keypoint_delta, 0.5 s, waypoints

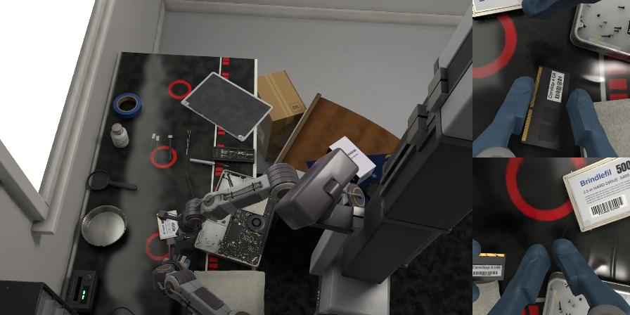R -126 1408 573, -33 94 -5, -11 1 99, 4. L -121 1417 488, 16 81 57, 96 0 -27, 28. Base. Camera 1491, 4 85 53, 100 -4 0

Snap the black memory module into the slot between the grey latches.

R551486564519508492555512540 L581511545508472530519473529 B500500500
